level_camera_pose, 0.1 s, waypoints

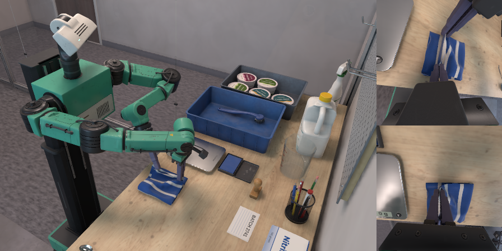R -7 857 816, -4 100 1, -49 -1 -87, 4. L -101 855 869, 35 82 -46, -18 -42 -89, 2. Camera 1807, 2 60 80, 100 -3 0
R498714454496600501451499413004 L475714467535582454482458411002

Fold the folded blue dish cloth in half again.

R499717455496600501451499413000 L476716469535582454482458411000
